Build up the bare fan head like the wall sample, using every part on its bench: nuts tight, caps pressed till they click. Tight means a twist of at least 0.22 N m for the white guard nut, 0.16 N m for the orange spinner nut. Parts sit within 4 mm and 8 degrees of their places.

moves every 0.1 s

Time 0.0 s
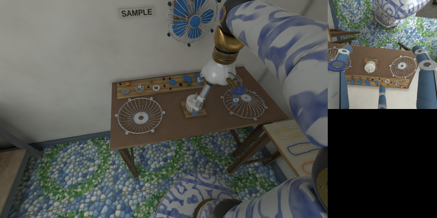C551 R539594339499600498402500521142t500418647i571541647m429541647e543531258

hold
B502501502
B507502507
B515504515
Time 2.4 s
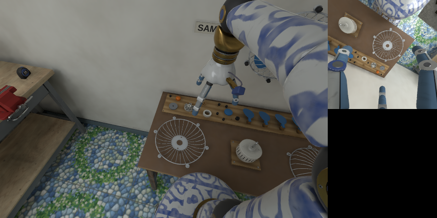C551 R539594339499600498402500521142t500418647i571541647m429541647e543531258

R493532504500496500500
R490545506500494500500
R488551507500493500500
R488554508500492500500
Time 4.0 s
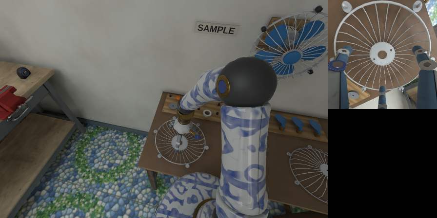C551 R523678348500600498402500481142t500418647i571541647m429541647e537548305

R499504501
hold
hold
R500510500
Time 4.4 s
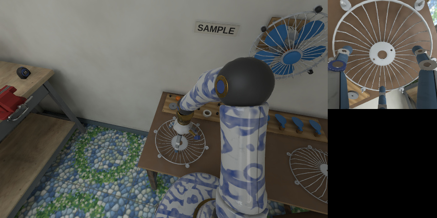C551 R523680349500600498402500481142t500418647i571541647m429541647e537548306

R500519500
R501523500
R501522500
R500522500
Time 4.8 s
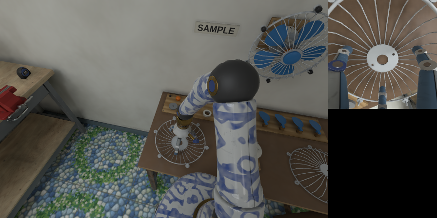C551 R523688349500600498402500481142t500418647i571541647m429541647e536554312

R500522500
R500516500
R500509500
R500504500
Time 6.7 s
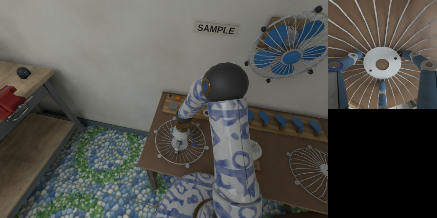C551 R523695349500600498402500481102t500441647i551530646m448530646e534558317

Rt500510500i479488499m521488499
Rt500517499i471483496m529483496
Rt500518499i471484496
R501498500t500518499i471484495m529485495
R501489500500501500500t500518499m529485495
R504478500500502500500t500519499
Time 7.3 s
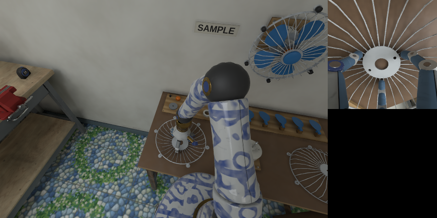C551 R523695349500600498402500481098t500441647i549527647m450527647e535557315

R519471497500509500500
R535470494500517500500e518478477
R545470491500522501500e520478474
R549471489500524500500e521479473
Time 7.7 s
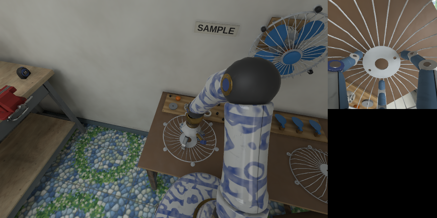C551 R533683347500600499400500498098t500442647i550526647m450527647e541548306

R552469490500525500500e520481471
R552467491499525500500
R552467493499524500500
R552469495499523499500
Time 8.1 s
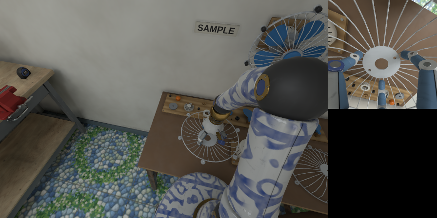C551 R557668343498600499408499539098t500442647i549526647m450527647e550540293

R553471494500523499500
R554472492500523499500
R556476490499524499500
R556481490499525500500
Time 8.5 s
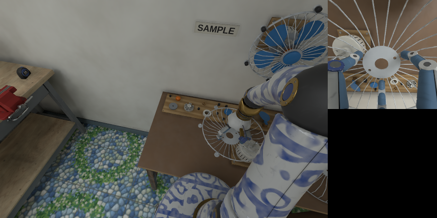C551 R580656339498600499427499568097t500442647i549526647m451526647e554538286

R556486489500528500500
R555491487500529499500
R547500489500526499500
R536508492500520499500
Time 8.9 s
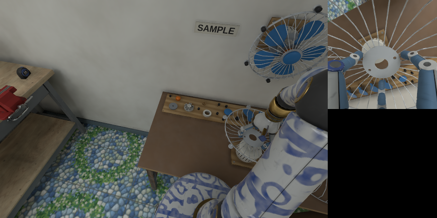C551 R602653335498600500460499592097t500442647i549526647m451526647e560539287

R521517495500512499500t500519498
R508524497
R500527499
R499526499
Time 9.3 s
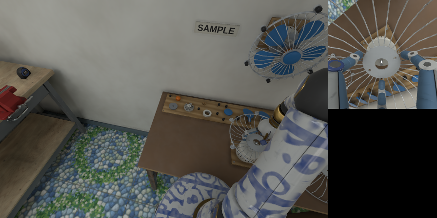C551 R608662333498600500470499595097t500442647i549527647m451526647e565543292

R500522499
R500517499
R500509499
hold
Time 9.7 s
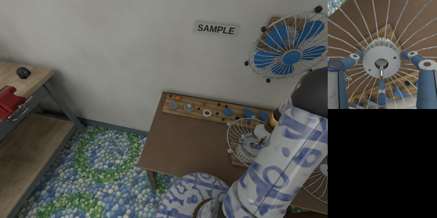C551 R608670333498600500470499595097t500442647i549527647m451526647e568546296

hold
hold
hold
R498500499
R497501498499500500500
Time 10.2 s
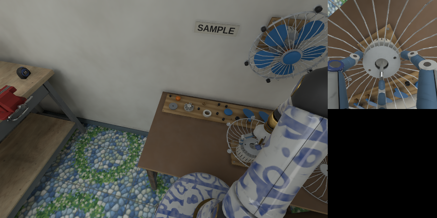C551 R608670332498600500470499595097t500442647i549527647m451526647e568546296

R498503499
R499505500
R500506500
R500506500
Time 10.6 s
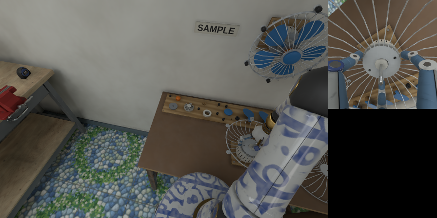C551 R607672332499600499470500595097t500442647i549527647m451527647e569547297

R500506500
R500505500
R500503500
hold
Ri473486496m527486496
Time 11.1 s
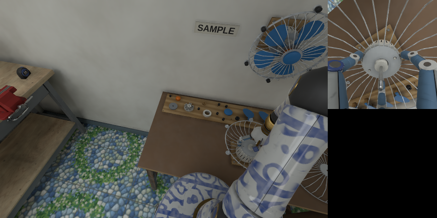C551 R607674332498600499470500595097t500443647i549527647m451526647e570548298

hold
R500501500t500518499i473487496m526487496
Rt500510500i482492499m518492499
Rt500496501i499502502m500502502
Rt500487500i512509500m488509500
Rt500485500i514510500m486510500
Rt500480498i517512498m483512498
Rt500478497i519514497m480514497
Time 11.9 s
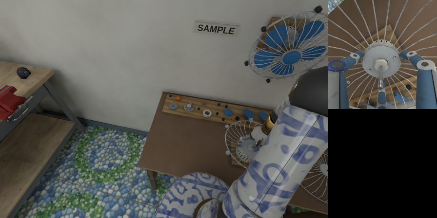C551 R608674332498600499470500595097t500442649i549526649m451526649e570547298

Rt500476495i522516495m478516495
Rt500474494i525518494m475518494
Rt500472493i527520493m472520492
Rt500470492i530522491m470522491
Rt500475492i521517490m478518490
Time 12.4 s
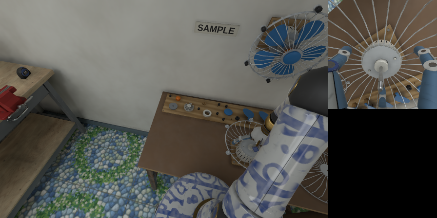C551 R607674332498600499470500595142t500415642i575545643m425545642e569548298

Rt500505502i502502499m499501499
R500499500t500513505i489492505m511492505
R500498500t500514505i485489506m515489506
R500492500i488491504
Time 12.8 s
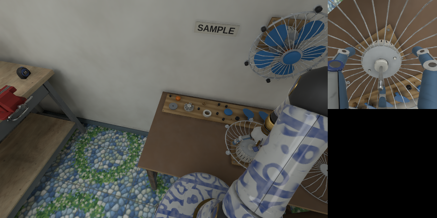C551 R607674332498600499470500595136t500426646i567539645m433539645e569548298

R500487500t500504501i493495502m507496502
R501487500t500501500i497498501
R501490500
hold
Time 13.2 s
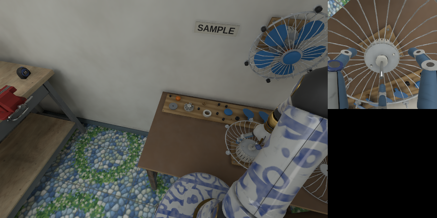C551 R608669332499600500470500595128t500428647i563536647m438536647e568545296

hold
hold
hold
R500489499t500505500i495497500m505497500
R500478499t500510500i490495500m510494500
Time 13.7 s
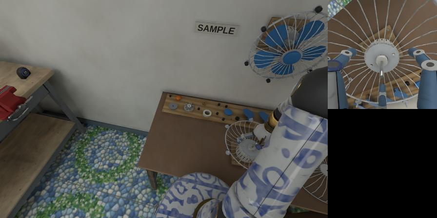C551 R608667332498600499470500595126t500429646i562535647m439536647e567545295

R500473499t500511500i490494500m510494500
R497474501t500509500i490494500m510494500
R484479510i490494500m510494500
R469484520t500504500i489494500m510494500
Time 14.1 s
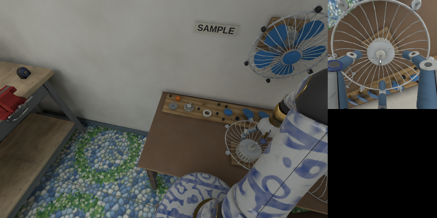C551 R605657334499600500470500595099t500441646i549528647m451528647e562540289

R459491528t500505500i491495500m509495500
R456497533t500508500i496498500m504497500
R455499535t500509500i497498500m503498500e482503513
R453500536t500509500e482505515
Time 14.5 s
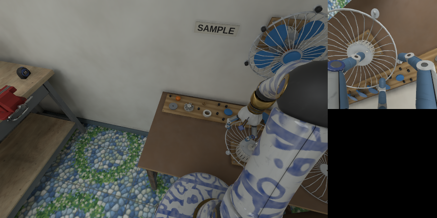C551 R587654347499600499470500595082t500448646i542524647m458524647e554540292

R455503539t500505500i488493498m512493498e485508519
R461507542t500501500i499500500m501499500e488513524
R473514546t500501500i501501500e492520532
R487520548501500501500m495503501e498527538
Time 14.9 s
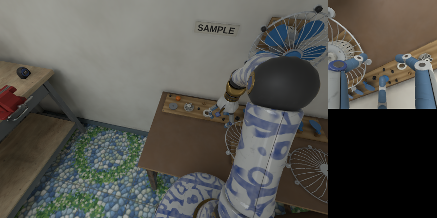C551 R571656362499600499470501595071t500453646i536521646m464521646e549546303

R504525548501501501500
R515528547
R511535541
R500542536
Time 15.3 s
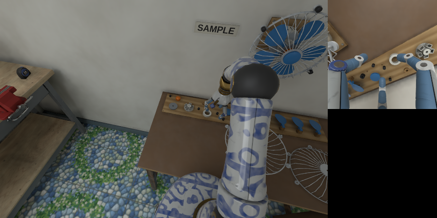C551 R573667382498600498471501596076t500454646i540523646m460523647e552562320

R494544531
R492541529502501500500
R494529523
R497517516
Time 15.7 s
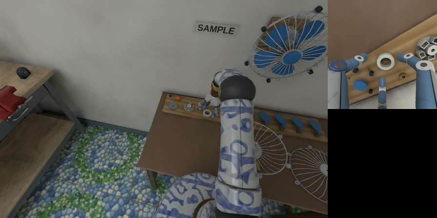C551 R569686396498600499472501596076t500454646i540523646m460523647e552579331

R500508509
hold
hold
hold
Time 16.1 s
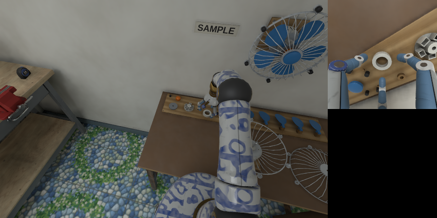C551 R569688399498600500472500596076t500454646i540523646m460523647e552582332

R500503499
R500506499
R500508499
R501509500
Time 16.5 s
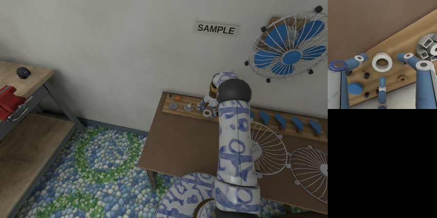C551 R569690399498600500472500596076t500454646i540523646m460523647e552583333

R501508500
R500505500
R500502500
R500501500
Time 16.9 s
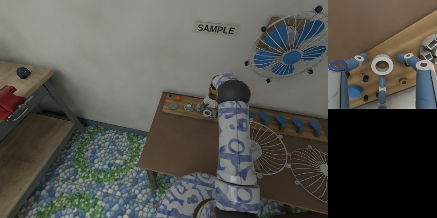C551 R569692399498600500472499596076t500454646i540523646m460523647e553584333

hold
hold
Rt500503500i498499500m503499500
Rt500505500i496497500m504498500
Rt500505500m504497500
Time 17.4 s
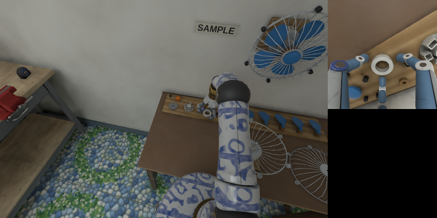C551 R569693399498600500472499596070t500457647i538522646m463522647e553584333

Rt500505500i496498500m504497500
Rt500505500i496498500m504497500
Rt500505500i496498500m505498500
Rt500505500i496498500m505498500
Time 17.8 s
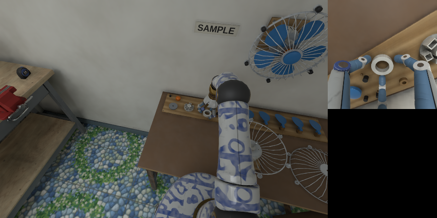C551 R569693399498600500472499596060t500463647i533519646m467519647e553584333

Rt500505500i496498500m505498500
Rt500505500i496498500m505497500
Rt500505500i496498500m505497500
Rt500505500i496498500m505497500
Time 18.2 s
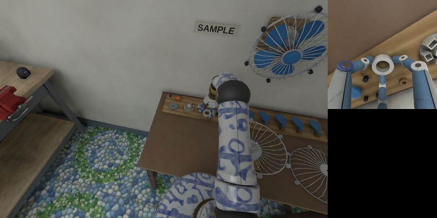C551 R569693399498600500472499596048t500469647i529517647m473516647e553584333

Rt500505500i496498500m505497500
Rt500501500i499499500m502498499
Rt500512495i485491494m516490493
Rt500524489i471483485m529482483
Rt500531484i463479476m537478475
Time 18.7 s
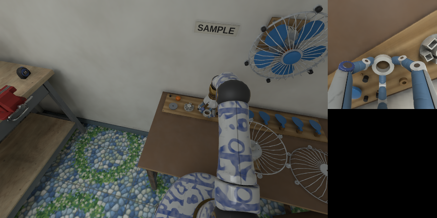C551 R569693399498600500472499596044t500471646i527516646m475515646e553584333

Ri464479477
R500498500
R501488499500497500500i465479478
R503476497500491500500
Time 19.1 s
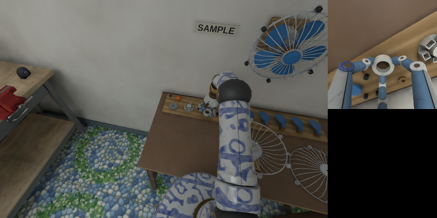C551 R570691399498600500470499595043t500472646i527516646m475515646e553583333

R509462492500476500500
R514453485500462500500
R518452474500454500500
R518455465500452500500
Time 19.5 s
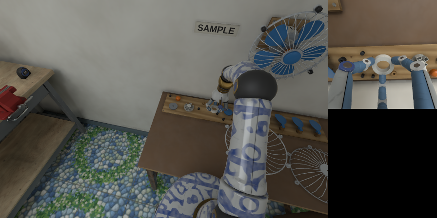C551 R575673392498600500429499570043t500472645i527516646m474515646e558568324

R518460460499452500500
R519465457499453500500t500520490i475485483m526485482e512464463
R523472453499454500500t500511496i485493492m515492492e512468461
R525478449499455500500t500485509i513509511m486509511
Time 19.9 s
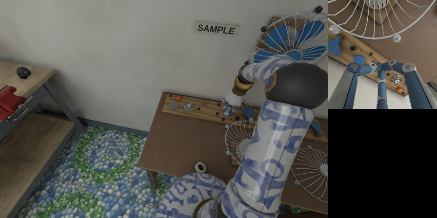C551 R585657371499600499400499500000t500492640i506502637m496502637e564552307

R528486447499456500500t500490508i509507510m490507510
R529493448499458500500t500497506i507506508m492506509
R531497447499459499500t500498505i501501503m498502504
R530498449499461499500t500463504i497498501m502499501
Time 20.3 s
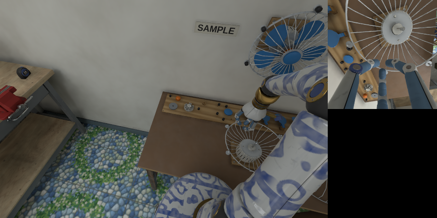C551 R597654351501600499415500448016t500484647i514509646m486508647e570543290

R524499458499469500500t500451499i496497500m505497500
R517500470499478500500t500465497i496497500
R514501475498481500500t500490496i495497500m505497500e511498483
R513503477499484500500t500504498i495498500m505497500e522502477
